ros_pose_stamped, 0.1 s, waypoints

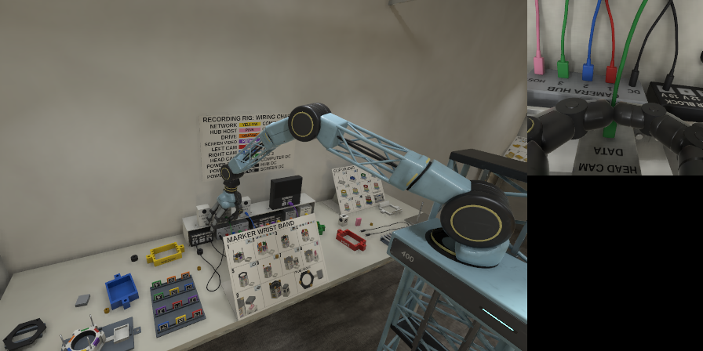R 445 -783 925, 5 -9 -99, 99 13 4, 0, tips 0 -13 159, 30 95 176, 0 7 161, -30 95 176. Base. Camera 783 259 1636, -42 -82 -39, -90 43 5
pose: {position: {x: 0.4448, y: -0.7834, z: 0.9246}, orientation: {x: 0.659, y: 0.750, z: -0.018, w: 0.050}}
gripper: {position: 0.0000}
thumb: {thumb_x: 0.0000, thumb_y: -0.0133, thumb_z: 0.1588}
index: {index_x: 0.0303, index_y: 0.0952, index_z: 0.1758}
middle: {middle_x: 0.0000, middle_y: 0.0072, middle_z: 0.1607}
ring: {ring_x: -0.0303, ring_y: 0.0948, ring_z: 0.1762}
base: {forward: 0.0000, left: 0.0000, turn_left: 0.000}

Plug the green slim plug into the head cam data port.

pose: {position: {x: 0.4464, y: -0.7885, z: 0.9263}, orientation: {x: 0.657, y: 0.752, z: -0.020, w: 0.053}}
gripper: {position: 0.0005}
thumb: {thumb_x: 0.0000, thumb_y: 0.0001, thumb_z: 0.1499}
index: {index_x: 0.0303, index_y: 0.0951, index_z: 0.1764}
middle: {middle_x: 0.0000, middle_y: -0.0127, middle_z: 0.1468}
ring: {ring_x: -0.0303, ring_y: 0.0947, ring_z: 0.1763}
base: {forward: 0.0000, left: 0.0000, turn_left: 0.001}
